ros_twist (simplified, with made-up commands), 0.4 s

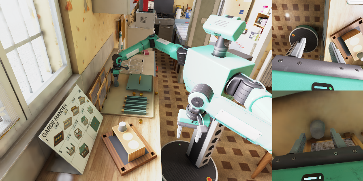R 471 -612 63, 5 -4 -100, 51 86 -1, 66. L 484 301 298, 0 -1 -100, 77 -64 0, 63. Base. Camera 896 623 837, -37 -74 -56, -90 43 4

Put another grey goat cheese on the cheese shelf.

right_twist: {linear: {x: 0.004, y: 0.000, z: -0.060}, angular: {x: 0.00, y: 0.00, z: 0.00}}
right_gripper: {position: 0.066}
left_twist: {linear: {x: 0.000, y: 0.000, z: 0.000}, angular: {x: 0.00, y: 0.00, z: 0.00}}
left_gripper: {position: 0.063}
cmd_vel: {linear: {x: 0.000, y: 0.000}, angular: {z: 0.000}}
